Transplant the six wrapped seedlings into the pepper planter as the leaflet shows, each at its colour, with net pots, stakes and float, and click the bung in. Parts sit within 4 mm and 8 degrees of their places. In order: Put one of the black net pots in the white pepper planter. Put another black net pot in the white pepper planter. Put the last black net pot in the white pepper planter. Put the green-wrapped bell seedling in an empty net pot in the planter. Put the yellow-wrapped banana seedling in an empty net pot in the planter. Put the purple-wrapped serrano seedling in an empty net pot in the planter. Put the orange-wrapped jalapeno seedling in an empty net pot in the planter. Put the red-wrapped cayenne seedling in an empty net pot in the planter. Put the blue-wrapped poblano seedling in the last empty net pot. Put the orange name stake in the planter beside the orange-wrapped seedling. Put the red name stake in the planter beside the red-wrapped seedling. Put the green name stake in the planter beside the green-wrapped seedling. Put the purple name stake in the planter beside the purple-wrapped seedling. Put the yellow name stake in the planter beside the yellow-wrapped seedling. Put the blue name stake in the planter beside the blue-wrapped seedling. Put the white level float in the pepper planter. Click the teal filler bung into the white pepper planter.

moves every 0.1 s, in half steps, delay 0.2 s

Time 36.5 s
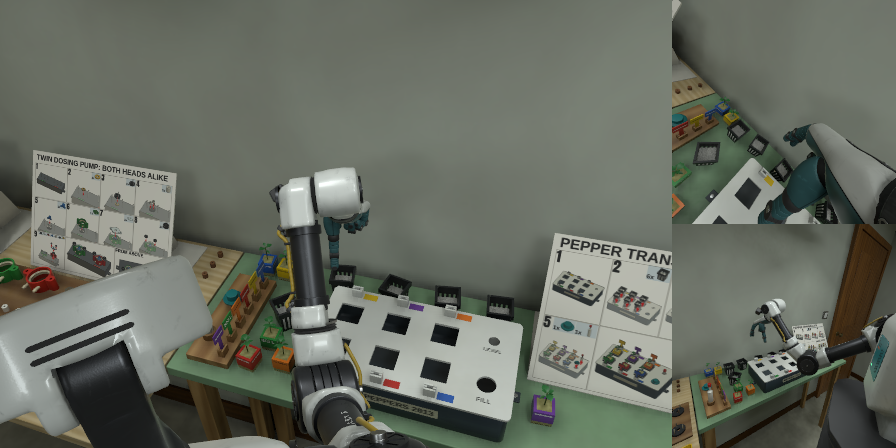C539 R494683460496600500514501599096t515488623i523606624m506606625r490540566l479539560e487686377

R518522476499502497500
R510512485499502497500
R503504492
hold
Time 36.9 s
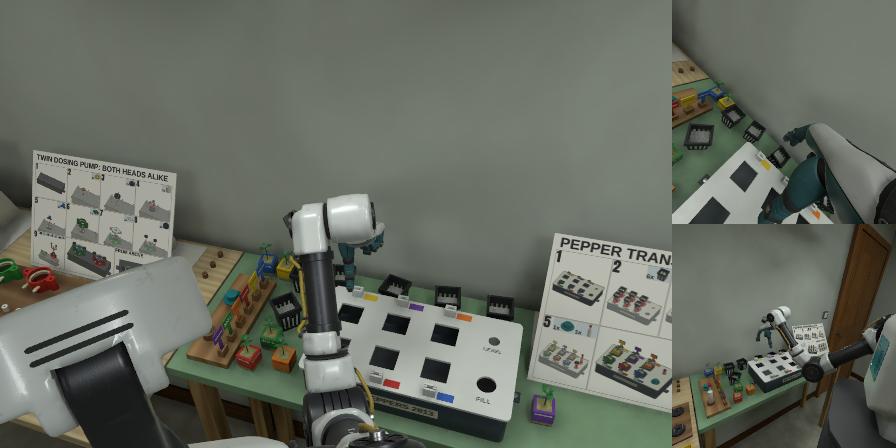C539 R501691454499600500516500599096t515488623i523606624m506606625r490540566l479539560e491694370

hold
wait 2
R498494496
R496492495
hold
